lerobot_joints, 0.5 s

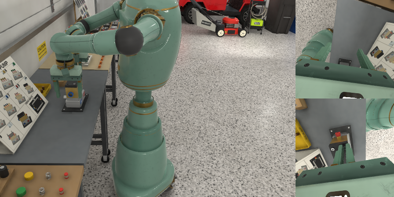R joints 67 19 -81 109 -155 122 144, 360 -34 1008, 0 -1 -100, -98 18 0, 9. L joints 106 66 -114 115 -118 92 -81, 398 328 1070, 0 0 -100, 98 -21 0, 77. Torso joints 439. Base. Camera 331 1276 1567, -24 -84 -49, -97 25 4
{"right_j1.pos": 66.6, "right_j2.pos": 19.2, "right_j3.pos": -80.5, "right_j4.pos": 108.9, "right_j5.pos": -155.4, "right_j6.pos": 121.8, "right_j7.pos": 144.1, "right_grip.pos": 8, "left_j1.pos": 106.1, "left_j2.pos": 66.5, "left_j3.pos": -113.6, "left_j4.pos": 115.4, "left_j5.pos": -117.8, "left_j6.pos": 92.2, "left_j7.pos": -81.5, "left_grip.pos": 70, "t1.pos": 438.7, "forward.pos": 0.0, "left.pos": 0.0, "turn_left.pos": 0.0}

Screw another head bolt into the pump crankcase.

{"right_j1.pos": 66.7, "right_j2.pos": 19.1, "right_j3.pos": -80.8, "right_j4.pos": 109.1, "right_j5.pos": -155.9, "right_j6.pos": 121.8, "right_j7.pos": 144.4, "right_grip.pos": 21, "left_j1.pos": 106.2, "left_j2.pos": 66.5, "left_j3.pos": -113.6, "left_j4.pos": 115.4, "left_j5.pos": -117.9, "left_j6.pos": 92.2, "left_j7.pos": -81.5, "left_grip.pos": 70, "t1.pos": 438.7, "forward.pos": 0.0, "left.pos": -0.1, "turn_left.pos": 0.0}
